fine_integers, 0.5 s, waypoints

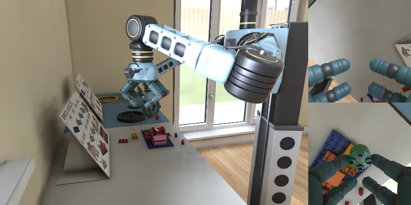R 456 -262 98, -11 8 -99, -56 -83 0, 27, tips 19 -21 131, 19 22 131, -19 12 128, -19 -11 128. L 422 339 318, 0 1 -100, 94 -34 0, 22, tips 19 19 109, 19 -19 109, -19 -19 109, -19 19 109. Base. Camera 337 970 511, 9 -96 -27, -100 -8 -1
45633,-26189,9786,-29568,9086,1923,2664,1859,-2055,13063,1857,2229,13114,-1857,1160,12808,-1857,-1147,12816,42227,33872,31795,-25655,-18062,-60,2214,1854,1909,10923,1857,-1925,10906,-1857,-1914,10893,-1857,1940,10932,0,0,0

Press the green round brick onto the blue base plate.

39681,-24624,11214,-30196,7260,2183,1218,1859,-1356,12884,1857,1144,12822,-1857,1152,12813,-1857,-1137,12820,42235,33881,31794,-25655,-18059,-75,2233,1854,1880,10913,1857,-1947,10919,-1857,-1936,10906,-1857,1940,10940,3,-2,-2
